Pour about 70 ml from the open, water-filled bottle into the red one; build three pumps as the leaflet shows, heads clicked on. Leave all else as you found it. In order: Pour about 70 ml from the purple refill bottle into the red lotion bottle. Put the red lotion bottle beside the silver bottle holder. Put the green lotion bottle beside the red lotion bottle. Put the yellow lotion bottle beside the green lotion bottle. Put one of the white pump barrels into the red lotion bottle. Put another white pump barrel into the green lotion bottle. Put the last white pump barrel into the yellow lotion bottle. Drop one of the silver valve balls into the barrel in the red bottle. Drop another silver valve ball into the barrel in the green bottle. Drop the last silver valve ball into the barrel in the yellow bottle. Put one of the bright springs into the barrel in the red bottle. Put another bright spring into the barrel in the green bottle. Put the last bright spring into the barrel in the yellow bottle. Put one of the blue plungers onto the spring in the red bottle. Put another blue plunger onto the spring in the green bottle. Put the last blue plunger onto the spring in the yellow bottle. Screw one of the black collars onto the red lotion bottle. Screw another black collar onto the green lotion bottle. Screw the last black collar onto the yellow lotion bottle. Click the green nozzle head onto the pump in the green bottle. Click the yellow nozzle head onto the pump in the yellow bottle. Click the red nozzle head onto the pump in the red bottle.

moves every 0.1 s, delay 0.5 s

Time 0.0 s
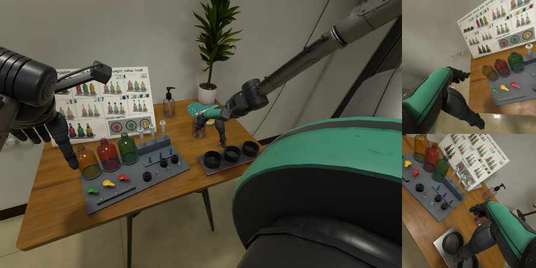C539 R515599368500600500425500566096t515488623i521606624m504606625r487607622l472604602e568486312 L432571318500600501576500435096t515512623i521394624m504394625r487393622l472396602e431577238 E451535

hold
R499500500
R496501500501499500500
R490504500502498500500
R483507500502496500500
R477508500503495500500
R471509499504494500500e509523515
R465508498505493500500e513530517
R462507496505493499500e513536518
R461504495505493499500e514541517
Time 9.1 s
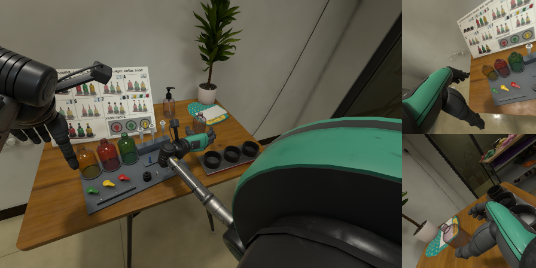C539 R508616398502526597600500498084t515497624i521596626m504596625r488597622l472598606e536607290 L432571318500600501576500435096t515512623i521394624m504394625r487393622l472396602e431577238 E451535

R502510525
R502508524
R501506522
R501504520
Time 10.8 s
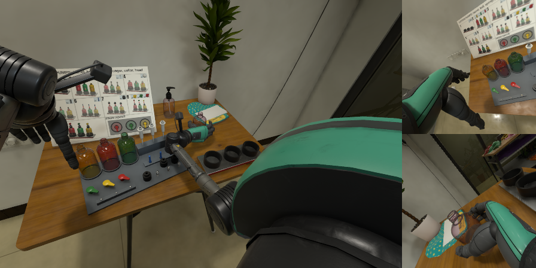C539 R509624420502527596600501498077t515501624i521593626m504592625r488593622l472597606e526600305 L432571318500600501576500434096t515512623i521394624m504394625r487393622l472396602e431577238 E451535

Rt500499500i500496500m500495500r500495500l500495501
Ri500496500m500495500r500495500l500495500
Ri500496500m500495500r500495500l500495500
Ri500495500m500495500r500495500l500496500
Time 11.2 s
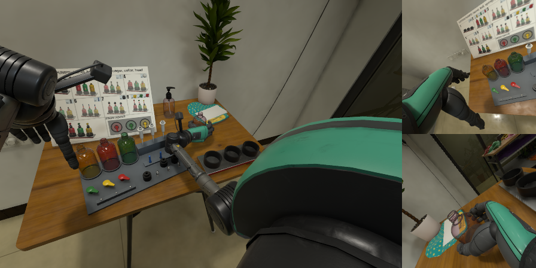C539 R509624420502527596600501498066t515507624i521588626m504586625r488587622l472592608e526600305 L432571318500600501576500434096t515512623i521394624m504394625r487393622l472396602e431577238 E451535

Ri500495500m500495500r500499500l500495500
Ri500495500m500501500r500501500l500495500
Ri500495500l500495500
Ri500495500l500495500
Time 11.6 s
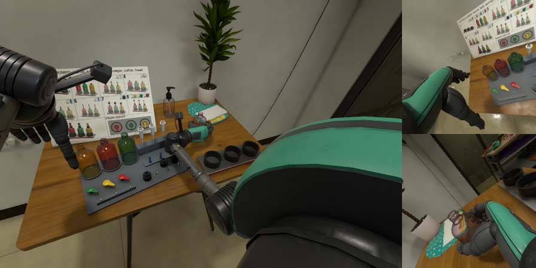C539 R509624420502527596600501498060t515507624i521583626m504580625r488581622l472585609e525600305 L432571318500600501576500434096t515512623i521394624m504394625r487393622l472396602e431577238 E451535

Rt500508500i500497499m500497499r500499500l500496500
Rt501520499i500492498m500494499r500498500l500497500
Rt502531496i500486497m500491498r500496499 Lr500503501
Rt502531495i500484497r500496499 Li501500500m501500500r500525500l501510505
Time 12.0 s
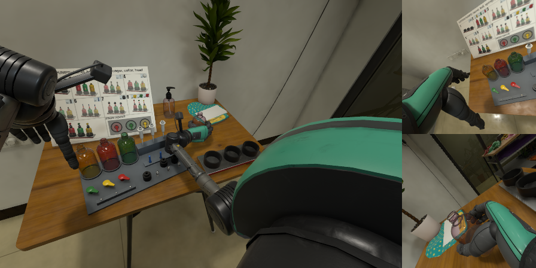C539 R509624420502527596600501498058t515505624i521577626m504578626r488580622l472579609e526600305 L432571318500600501576500434096t515512623i521394624m504394625r487393622l472396602e431577238 E451535

Rt501531495i499482497m500489498l501497500 Li502500500m502500500r501555484l504540505
Rr500496500 Li502500500r502558458l507562483
Ri499482496 Lr502536446l506551456
Rt500531495 Lr501512463l503523457
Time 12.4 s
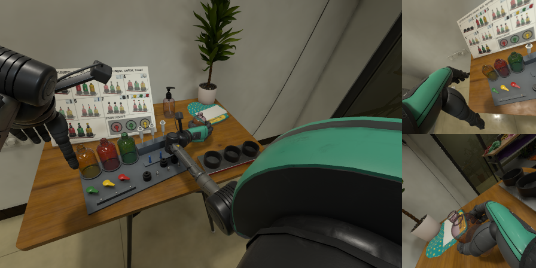C539 R509624420502527596600501498053t516508624i521576625m504578625r488579622l472575609e526600305 L432571318500600501576500434096t515512623i521394624m504394625r487393622l472396602e431577238 E451535

Lr501501486l500502475
Lr500500497l500499494
R499497499 L499501500502501500500t500497501i500506501m500503500l500499496
R498488498 L494508503507503502500t500491501i500512501m500509500r500500499e489508486
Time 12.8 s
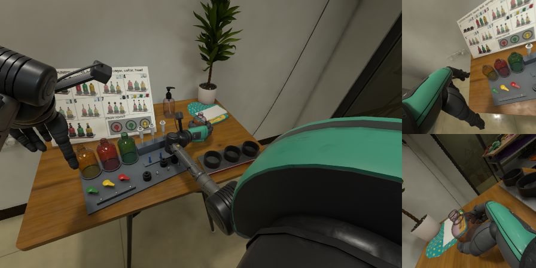C539 R509624420502527596600501498052t516510624i521576626m504577625r487579621l472575609e525600305 L432571318500600501576500435096t515512623i523395624m506394625r489456592l478452597e431577238 E451535

R496478495500498500500 L488515505513505503500t500489501i501514501m500512500e483515474
R491476487499493500500t499531494r501496499 L485520505516507503500t500488500i501512500m500512500e488524468
R485481478498488501500 L485520505517508503500t500489500i500511500m500512500e495527465
R480486471497484502500 L486521506518508503500t500488500i500511500m500512500e496526463
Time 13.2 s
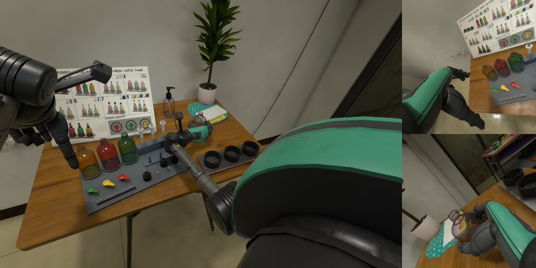C539 R509624420502527596600501498052t516510624i521575625m504577625r487578622l472575609e526600305 L432571318500600501575500434096t515512623i523395624m506394625r490460567l478462562e431577238 E451535

R477487468497482502500 L486520507518507503500t500486500i500511500m500512500
R475490466497482502500e526510475 L485522507518507503500t500488500i500512500m500512500
R474490466497481502500e527506479 L484521507518507504500t500490500i500512500m500512500
R474490466497481502500e525504481 L484522507518508504500t500491500i500513500m500512500
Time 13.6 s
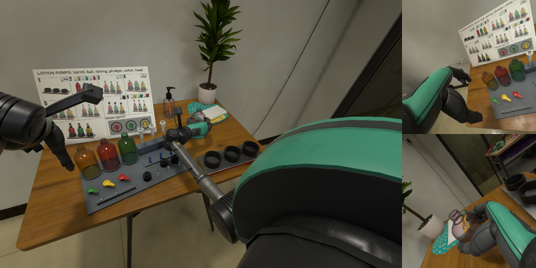C539 R506617417496528596600501504052t516510624i521575625m504577625r487578622l472575609e528602301 L427577321497598519570515430074t515499624i524412626m506408625r490460566l478461560e427582229 E451535

R474490467497481502500e522502482 L484522507518508503500t500491500i500506500m500512500
R474490467496481502500e521500485 L484522507518507503500t500490500i500506500m500505500
R474490468496481502500t498531495e520499489 L483522507518507503500t500494500m500505500
R475491471497481502500e520498493 L483522507518507503500t500493498i499507498m500505498r500500499l501500499
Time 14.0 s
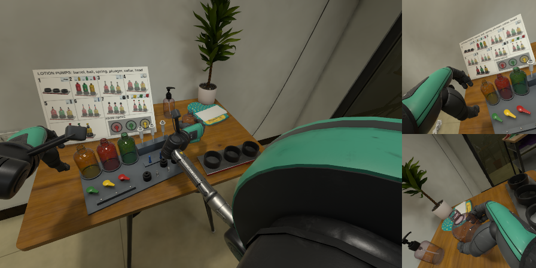C539 R496612403471532590596505529051t516510624i521575625m504577625r488578621l472575609e537607289 L421586325495590543561536430043t515483624i524427626m506423625r490460566l478461560e425592215 E451535

R476492474497481502500e520497497 L483522507518507504500t500499500i500501500m500503500l501500500
R476491476496481502500e519495501 L484521508519507504500t500496499i500502499m500502499
R476491476496481502500e518494505 L484522508519508504500t501488496i499505498m500505498r500499498l500500498
R476492476496481502500e518493508 L483522508518508503500t500499500i500499500m501500500r500500501l500500501
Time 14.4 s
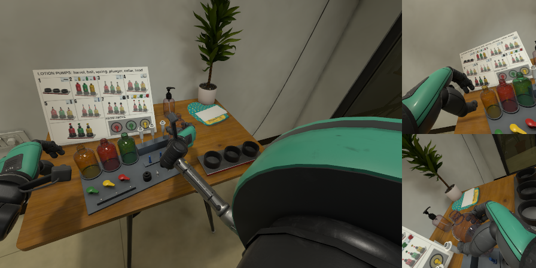C539 R484608389447535577584510553051t516510624i521575625m504577625r488578621l472575609e546608282 L414594329497577564551556435021t515472625i524437626m506435625r490460566l478461560e425597202 E451535

R476492477496481502500e517493511 L483521508517507503500t500496499i500501500m500502500r500500499l500500499
R476492478496481502500e516492514 L485518507516506503500t499506503i501495502m500496502r500500501l500500501
R476492478497481502500e514491517 L489515505513505503500
R475492478497481502500e513490519 L493507503508503502500
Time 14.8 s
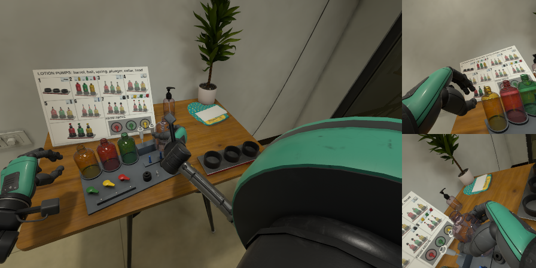C539 R473605377428537558567515573052t514509624i521575625m504577625r488578621l472575609e554607280 L408602333501558581541574447012t515468624i524441625m506439624r490460566l479461559e428600197 E451535

R475492478496481502500 Li500499500
R475491478496481502500
R475492478496481502500
R475492478496481502500e505486528
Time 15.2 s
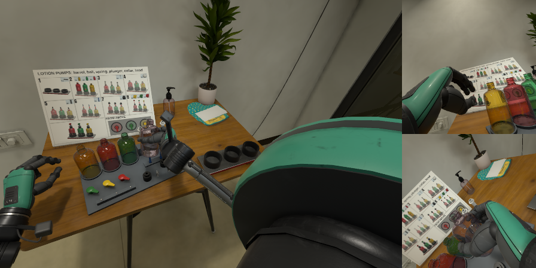C539 R462601366414537535544521587052t514509624i521575625m504577625r488578621l472575609e561604284 L402611336507538592533586461010t515465624i524440625m506440625r490460565l479461559e431600204 E451535

R475492479496481502500 L500500500
R475493480496481502500
R476494482496482502500t501531495r500496500l502498500
R480498488495485500500
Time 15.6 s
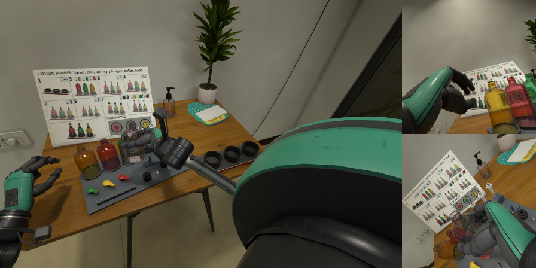C539 R451598356407535509519526595051t514509624i521575625m504577625r488578621l472575609e564600292 L401612337509534594531588465015t515468625i524438626m506438625r490460566l478461559e432599209 E451535

R484503494492488499500
R488507501488493496500
R492509505485498494500
R495511508483500492500
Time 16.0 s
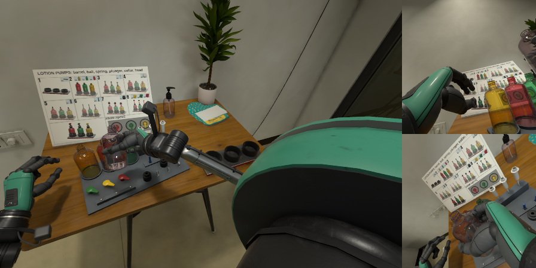C539 R440595345407532481492532594051t514509624i521575625m504577625r488578621l472575609e565595302 L401612337509534593531588465015t515468625i524438626m506438625r490460566l478461559e432599208 E451535

R496514509483500492500e486494513
R496515510483500492500
R496515511483501492500m501489497l500498500
R496515510484500492500
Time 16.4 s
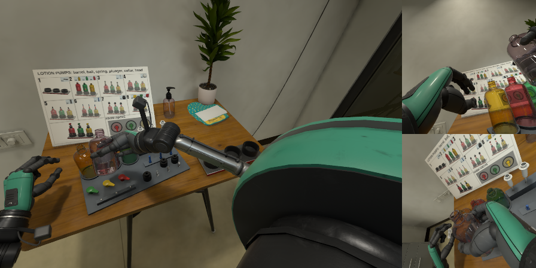C539 R434597342412530464480544587051t514510624i521575625m504577625r488579622l473575609e562590311 L401612337508534593531588465015t515468625i524438626m506438625r490460566l478461559e432599208 E451535

R497513509486500493500
R499507505491500496500
hold
R500499500
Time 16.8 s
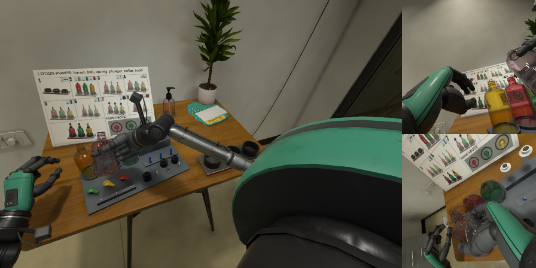C539 R432603345415530456485566573051t514510624i521575625m504577625r488579622l473575609e556589317 L401612337508534593531588465015t515468625i524438626m506438625r490460566l478461559e432599209 E451535

R500499500
R499498499500500499500
R498493495498500497500
R497489492495499495500t502531495i500484497
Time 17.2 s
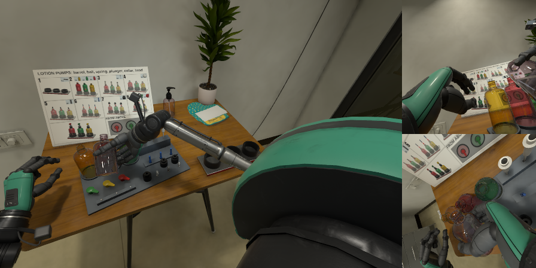C539 R431607348417528451491579561051t514510624i521575625m504577625r488579622l472575609e549588319 L401612337509534593531588465015t515468625i524438626m506438625r490460566l478461559e432599208 E451535

R498493494493499495500
R499499499493499496500
R499502501493500497500
R499501501493500497500
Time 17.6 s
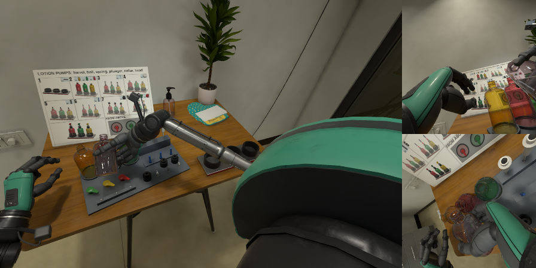C539 R431607348418529451492579561051t514510624i521575625m504577625r488579622l472575609e549588319 L401612337509534593531588465015t515468625i524438626m506438625r490460566l478461559e432599209 E451535

R500501501493500497500
R500499501493500497500
R500499501494500497500
R500500501494500497500
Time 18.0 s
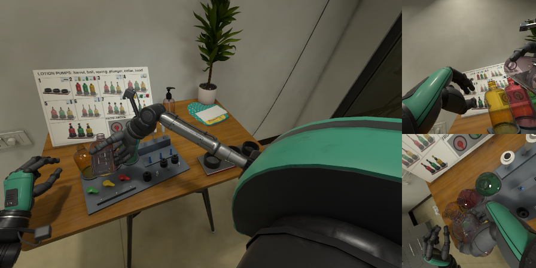C539 R430605346420530448496584554051t515510624i521575625m504577625r488578622l472575609e546587321 L401612337509534594531588465015t515468625i524438626m506438625r490460566l478461559e432599209 E451535

R500500501
hold
hold
R500498502498498498500
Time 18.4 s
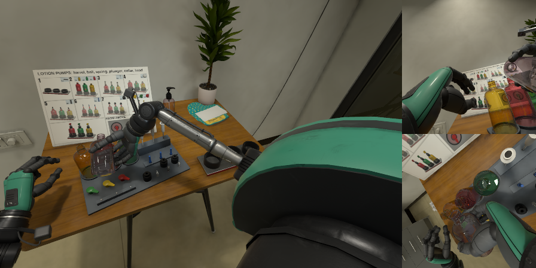C539 R430605346421527445500590544051t515510624i521575625m504577625r488578622l472575609e543587322 L401612337509534593531588465015t515468625i524438626m506438625r490460566l478461559e432599209 E451535

R500498503495497497500
R500499503494497497500
R500501501493499497500
R500500500493500497500t502533494i499482496m500488498
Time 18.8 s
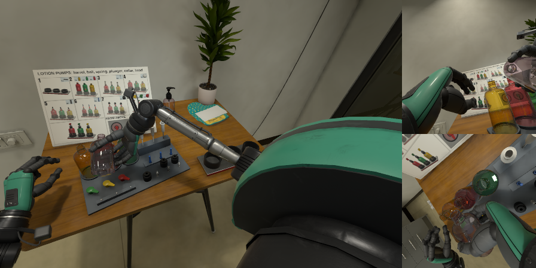C539 R430606346422526444502591541051t515510624i521575625m504577625r488578622l472575609e541586322 L401612337509534593531588465015t515468625i524438626m506438625r490460566l478461559e432599209 E451535

R500500500494500497500
R500500500494500497500
R500500500493500497500
R500499500493500497500
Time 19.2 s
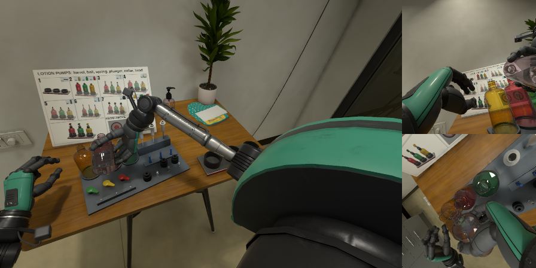C539 R430605347425525439504594535051t515510624i521575625m504577625r488578622l472575609e538585324 L401612337509534593531588465015t515468625i524438626m506438625r490460566l478461559e432599208 E451535

R501499500494500497500
hold
hold
hold
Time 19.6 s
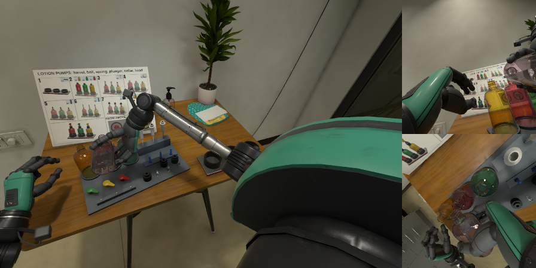C539 R430606347426522437508596525051t516510624i521575625m504577626r488578622l472575609e535584324 L401612337509534593531588465015t515468625i524438626m506438625r490460566l478461559e432599209 E451535

hold
hold
hold
hold
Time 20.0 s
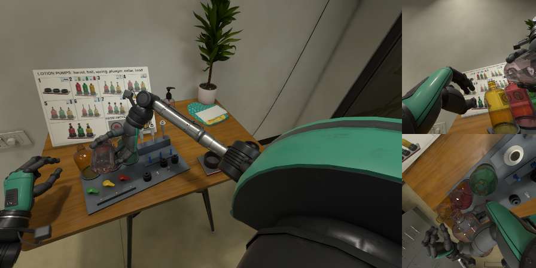C539 R430605347426520435510598519051t516510624i521575625m504577626r488578622l472575609e532583325 L401612337509534593531588465015t515468625i524438626m506438625r490460566l478461559e432599209 E451535

hold
hold
R500500499
R500500499500499500500
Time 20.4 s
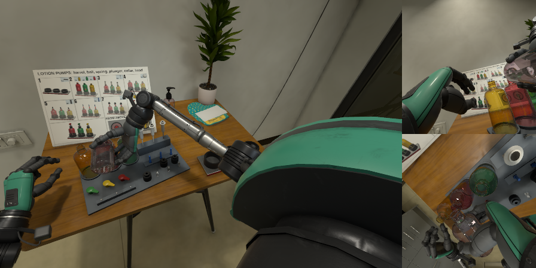C539 R430605347426520435510598519051t516510624i521575625m504577626r488578622l472575609e532583325 L401612337509534593531588465015t515468625i524438626m506438625r490460566l478461559e432599209 E451535

R500499499499499500500
hold
R500499500499500499500
hold
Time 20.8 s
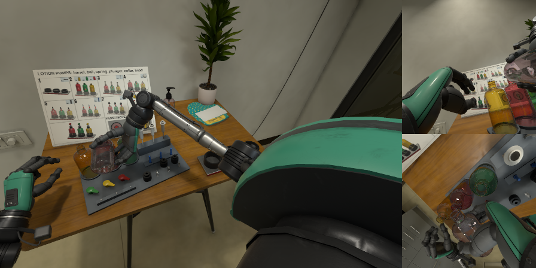C539 R430605347426520435510598519051t516510624i521575625m504577626r488578622l472575609e532583325 L401612337509534593531588465015t515468625i524438626m506438625r490460566l478461559e432599209 E451535

R500499499499500500500
hold
R500499500499500500500
R500499500
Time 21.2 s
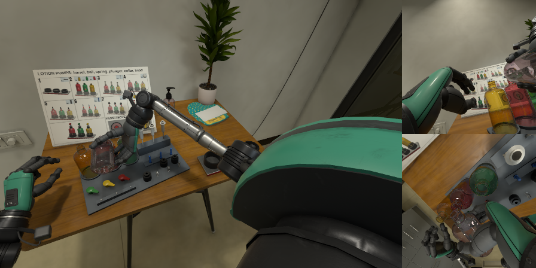C539 R430605347427520435510598518051t516510624i521575625m504577626r488578622l472575609e532583325 L401612337509534593531588465015t515468625i524438626m506438625r490460566l478461559e432599209 E451535

hold
hold
R501499499499500499500
hold
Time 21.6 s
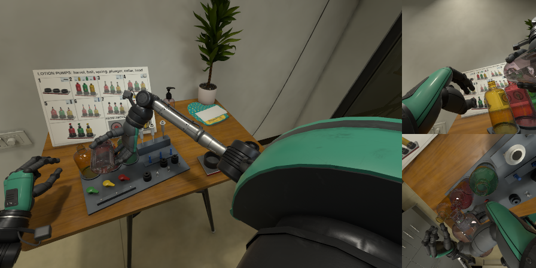C539 R430605347427520435511598517051t516510624i521575625m504577626r488578622l472575609e532583325 L401612337509534593531588465015t515468625i524438626m506438625r490460566l478461559e432599209 E451535

R500499500
hold
R500499500499500500500
hold
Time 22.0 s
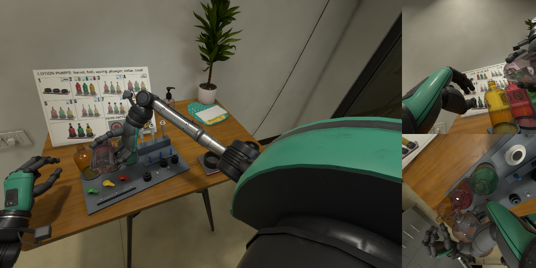C539 R430605347427519434511598517051t516510624i521575625m504577626r488578622l472575609e531583325 L401612337509534593531588465015t515468625i524438626m506438625r490460566l478461559e432599209 E451535

hold
hold
hold
R500499500499500499500
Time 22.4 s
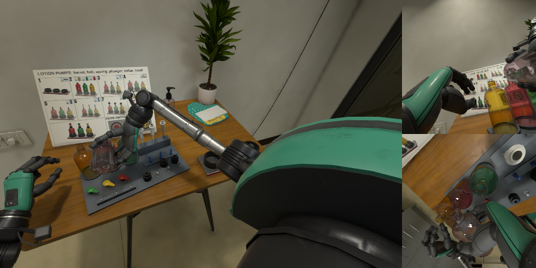C539 R430605347427519434512598516051t516510624i521575625m504577626r488578622l472575609e531583325 L401612337509534593531588465015t515468625i524438626m506438625r490460566l478461559e432599209 E451535

hold
hold
hold
R500498500499500500500
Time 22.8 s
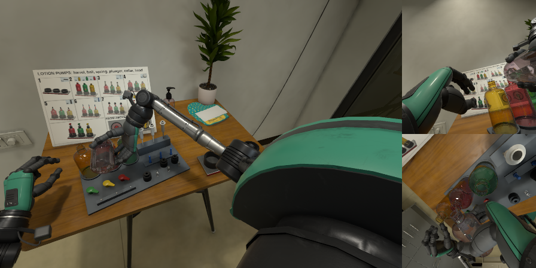C539 R430605347427519434512598515051t516510624i521575625m504577626r488578622l472575609e531583325 L401612337509534593531588465015t515468625i524438626m506438625r490460566l478461559e432599209 E451535

hold
hold
hold
hold
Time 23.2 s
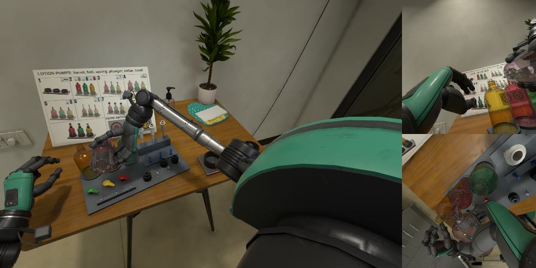C539 R430605347427519434512598514051t516510624i521575625m504577626r488578622l472575609e530583325 L401612337509534593531588465015t515468625i524438626m506438625r490460566l478461559e432599209 E451535

R501499499499500499500
hold
hold
hold
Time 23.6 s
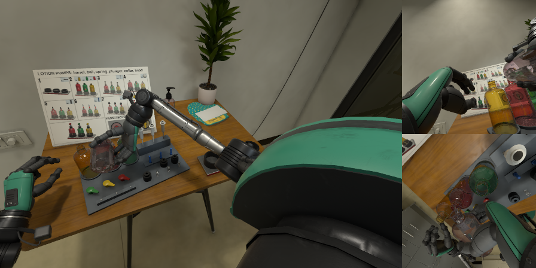C539 R430605347427518434512598513051t516510624i521575625m504577626r488578622l472575609e530583325 L401612337509534593531588465015t515468625i524438626m506438625r490460566l478461559e432599209 E451535

R500499500499500500500
hold
hold
hold
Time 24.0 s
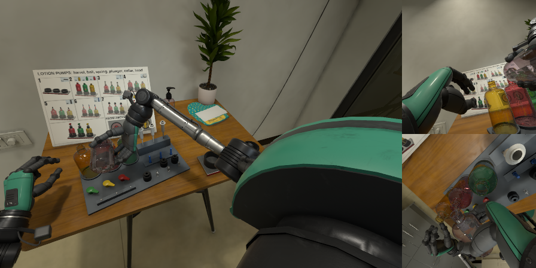C539 R430605347428518434513598512051t516510624i521575625m504577626r488578622l472575609e530583325 L401612337509534593531588465015t515468625i524438626m506438625r490460566l478461559e432599209 E451535

R500499500
R500499500499500499500
hold
hold
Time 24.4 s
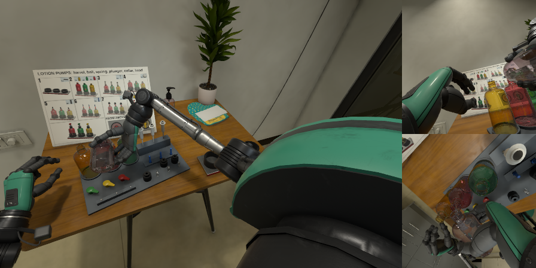C539 R430605347428518433513598512051t516510624i521575625m504577626r488578622l472575609e530583325 L401612337509534593531588465015t515468625i524438626m506438625r490460566l478461559e432599209 E451535

hold
R500498500499500500500
hold
hold
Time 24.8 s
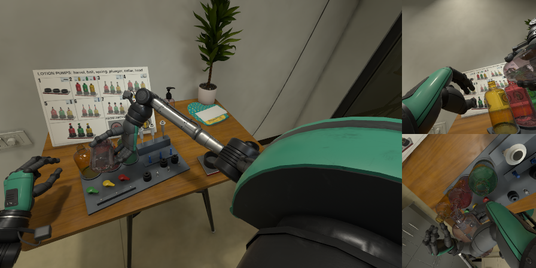C539 R430605347428518433514598511051t516510624i521575625m504577626r488578622l472575609e529582325 L401612337509534593531588465015t515468625i524438626m506438625r490460566l478461559e432599209 E451535

hold
hold
R501499500499500499500
hold
